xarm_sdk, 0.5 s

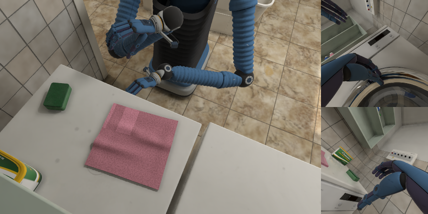R 707 -28 918, 67 -47 -58, 47 -33 82, 90, tips 15 -11 143, 23 94 142, 6 94 142, -10 94 138. L 746 -10 630, 81 -31 -50, -47 17 -87, 12, tips 14 -28 144, 23 -55 142, 6 -55 142, -10 -56 137. Camera 1138 324 1508, -42 -18 -89, -42 91 2
right.set_servo_cartesian([706.5, -27.8, 918.5, 125.1, 0.1, 55.1])
right.set_gripper_position(660)
right.move_thumb(14.8, -11.4, 143.4)
right.move_index(23.0, 93.5, 142.0)
right.move_middle(5.6, 94.0, 142.2)
right.move_ring(-10.3, 94.3, 137.5)
left.set_servo_cartesian([746.1, -10.0, 630.2, -120.0, -0.3, -110.6])
left.set_gripper_position(88)
left.move_thumb(14.4, -28.3, 144.4)
left.move_index(22.9, -55.2, 142.1)
left.move_middle(5.8, -55.5, 142.0)
left.move_ring(-10.4, -56.1, 137.5)

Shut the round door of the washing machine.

right.set_servo_cartesian([706.6, -27.8, 919.0, 125.1, 0.0, 55.1])
right.set_gripper_position(664)
right.move_thumb(14.9, -11.7, 143.3)
right.move_index(23.0, 94.1, 141.9)
right.move_middle(5.5, 94.2, 142.2)
right.move_ring(-10.3, 94.4, 137.5)
left.set_servo_cartesian([750.6, -10.6, 630.8, -120.1, 0.0, -110.3])
left.set_gripper_position(90)
left.move_thumb(14.3, -28.3, 144.3)
left.move_index(22.8, -54.6, 142.5)
left.move_middle(5.8, -55.6, 142.1)
left.move_ring(-10.4, -56.2, 137.5)
